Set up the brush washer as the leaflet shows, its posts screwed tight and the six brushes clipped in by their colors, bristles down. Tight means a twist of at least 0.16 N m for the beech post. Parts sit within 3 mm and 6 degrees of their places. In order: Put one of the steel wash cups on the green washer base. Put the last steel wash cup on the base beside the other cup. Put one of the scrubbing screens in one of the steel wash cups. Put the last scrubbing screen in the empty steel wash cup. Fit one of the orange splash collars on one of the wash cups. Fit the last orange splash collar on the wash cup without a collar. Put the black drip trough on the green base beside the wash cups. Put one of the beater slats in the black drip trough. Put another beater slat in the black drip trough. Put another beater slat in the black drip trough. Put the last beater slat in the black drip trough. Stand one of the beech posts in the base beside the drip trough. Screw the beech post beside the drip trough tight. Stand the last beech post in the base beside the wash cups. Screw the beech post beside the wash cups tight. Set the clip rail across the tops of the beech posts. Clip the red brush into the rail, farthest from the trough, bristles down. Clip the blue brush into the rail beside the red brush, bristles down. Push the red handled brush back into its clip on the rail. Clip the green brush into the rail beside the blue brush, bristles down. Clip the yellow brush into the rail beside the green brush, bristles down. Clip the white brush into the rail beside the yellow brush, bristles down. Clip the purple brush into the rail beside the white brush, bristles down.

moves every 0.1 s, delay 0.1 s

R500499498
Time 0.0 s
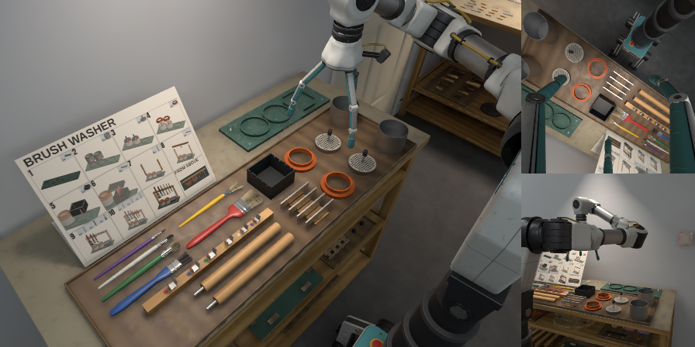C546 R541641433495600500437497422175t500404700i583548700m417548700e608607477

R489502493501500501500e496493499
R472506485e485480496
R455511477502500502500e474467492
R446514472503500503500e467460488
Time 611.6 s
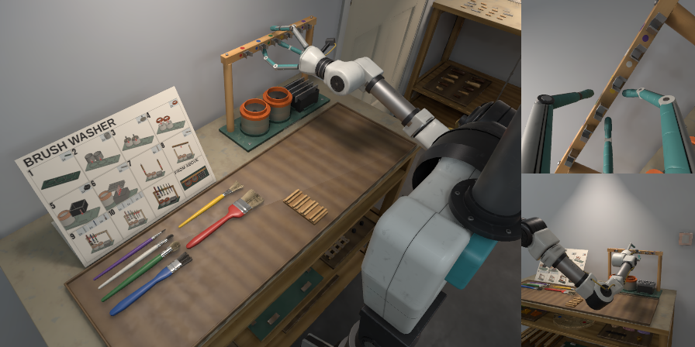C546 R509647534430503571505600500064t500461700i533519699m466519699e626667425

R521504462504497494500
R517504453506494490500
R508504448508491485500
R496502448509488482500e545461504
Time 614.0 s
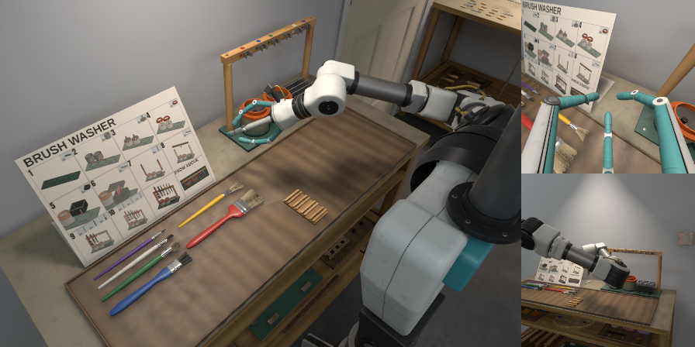C546 R485678455425562520549533581039t500474699i523513699m477513699e628644443

R488515465507480484500i501501500
R488513466507480484500
R488512466507479484500
R488511466507479485500
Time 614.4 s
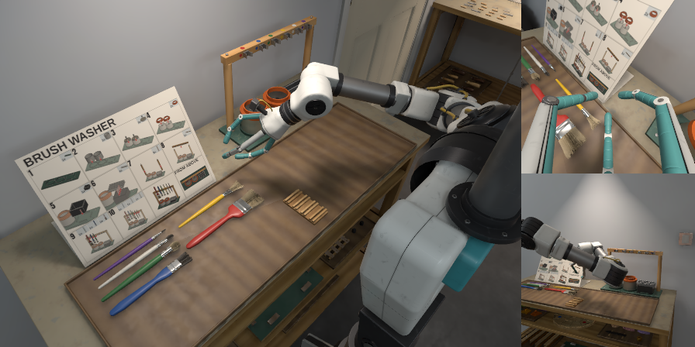C546 R482684444433574510534518592046t500471699i526515700m475515700e618646445

R489510468506479485500
R488508469506479485500
R488506471506479485500
R488505472507478485500
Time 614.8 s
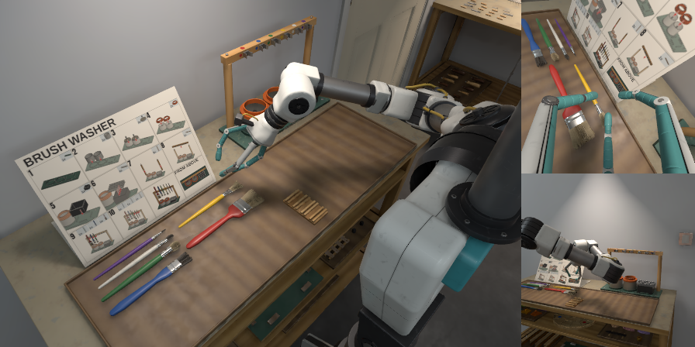C546 R479688434445583502514507599046t500471699i526515700m475515700e606647448

R488505473507478485500
R489505474507478486500
R490505474506478486500
R491506475507478486500
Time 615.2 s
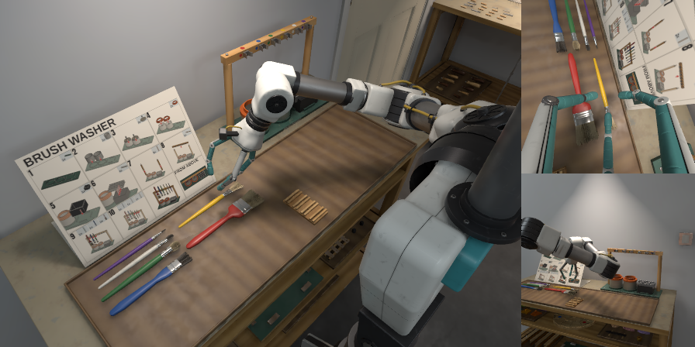C546 R477691425459591497490499600046t500471699i526515700m475515700e590646449

R491507475507478486500
R490508475507478486500
R490510475507479486500
R491510475507479487500
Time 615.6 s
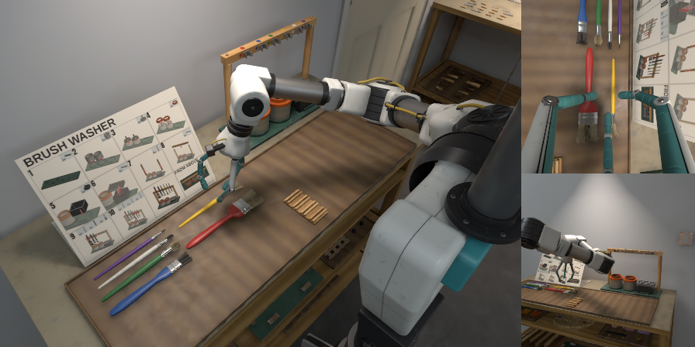C546 R475693418474597496466495594046t500471699i526515700m475515700e576643449

R493511475507479487500
R495511477507480488500
R495511479506482490500
R496510483505486492500
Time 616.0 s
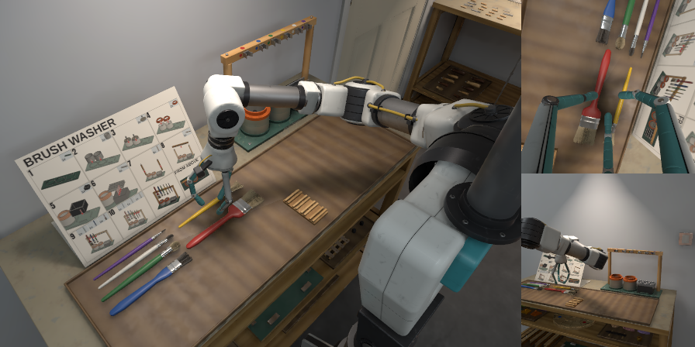C546 R473697411489599499444495583046t500471699i526515700m475515700e562641446

R497509486503489494500
R499506491
R500503494501497498500
hold
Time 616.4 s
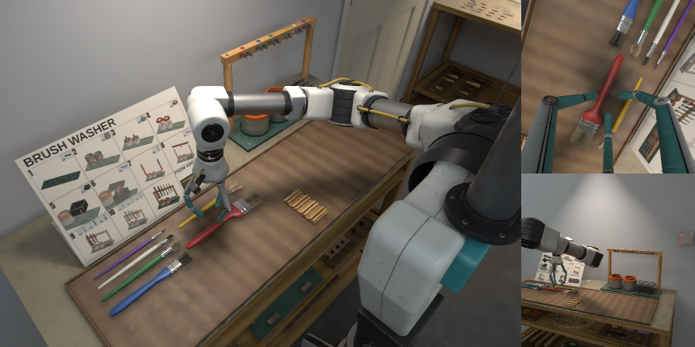C546 R472700407497600502433496574046t500471699i526515700m475515700e554640443

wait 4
R500499499
hold
R500500499
hold
hold
R501503498501498499500
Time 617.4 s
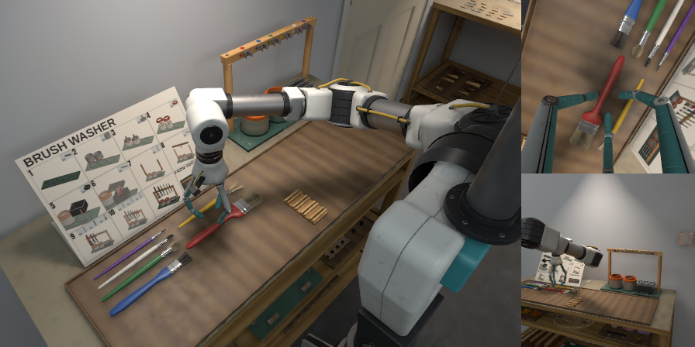C546 R472701407497600503433496574046t500471699i526515700m475515700e554640442

R501506497501497499500
R501512495502495498500
R501515494502495498500
R501517494502495498500
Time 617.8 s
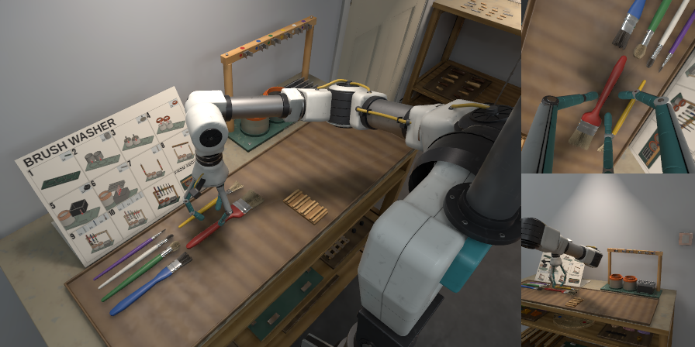C546 R473702406498600503431496572046t500471699i526515700m475515700e553640442

R500515495501496498500
R500513496
R500509497
R500506498
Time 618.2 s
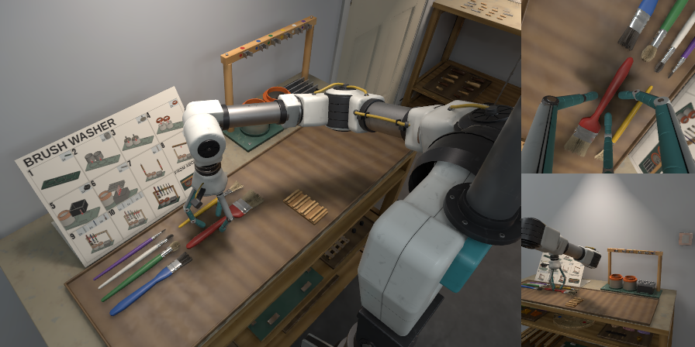C546 R473708405500600505427497568046t500471699i526515700m475515700e552642441

R500502498
hold
hold
hold
R500500499
